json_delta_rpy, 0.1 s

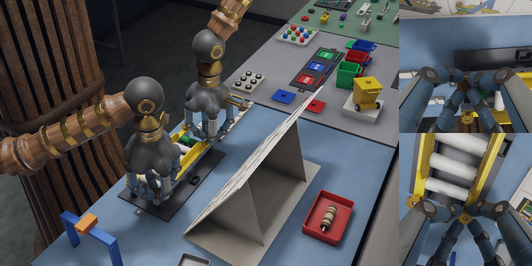R 438 -144 81, 0 0 -100, 91 -42 0, 19, tips 0 -20 178, 19 -2 178, 0 19 179, -19 1 178. L 435 110 80, -1 0 -100, 66 -75 0, 18, tips 0 18 177, 21 3 179, -6 -19 178, -17 -2 177. Base. Camera 917 -655 827, -43 64 -63, 84 54 -3

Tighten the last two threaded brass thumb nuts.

{"right": {"thumb": {"thumb_x": 0.0, "thumb_y": -2.1, "thumb_z": 0.7}, "index": {"index_x": 1.8, "index_y": -0.7, "index_z": 0.7}, "middle": {"middle_x": 0.6, "middle_y": 2.1, "middle_z": 0.6}, "ring": {"ring_x": -2.2, "ring_y": 0.8, "ring_z": 0.6}}, "left": {"grip": 0.10, "thumb": {"thumb_x": 0.0, "thumb_y": 1.6, "thumb_z": 0.5}, "index": {"index_x": 2.6, "index_y": 0.1, "index_z": 0.6}, "middle": {"middle_x": -1.0, "middle_y": -2.5, "middle_z": 0.5}, "ring": {"ring_x": -1.9, "ring_y": 0.0, "ring_z": 0.1}}}
